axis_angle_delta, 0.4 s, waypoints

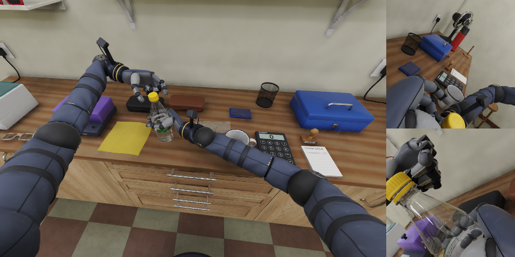R 562 219 940, -16 98 -15, 98 17 8, 11, tips 17 22 122, 20 53 122, 4 43 123, -12 50 119, -27 60 109. L 566 186 1052, -77 -56 -31, -59 81 0, 43, tips 15 -7 125, 15 -87 125, 6 -43 74, -10 -41 65, -21 -40 59. Camera 130 8 1367, 69 8 -72, 11 -99 0

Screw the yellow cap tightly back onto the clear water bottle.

right position: 0.0 0.0 -0.1; rotation: -0.11 -0.99 0.12 0.1; gripper: 0.1; thumb: 0.1 3.9 -1.4; index: -0.1 -1.8 -0.8; middle: 0.2 -0.8 -0.4; ring: 0.0 0.0 0.0; little: 0.0 -0.4 -0.1
left position: 2.3 3.7 3.2; rotation: 0.00 0.00 1.00 13.8; gripper: 4.7; thumb: 0.0 0.3 0.0; index: 0.0 -0.2 0.0; middle: 0.0 0.0 0.0; ring: 0.0 0.0 0.1; little: 0.0 0.0 0.0
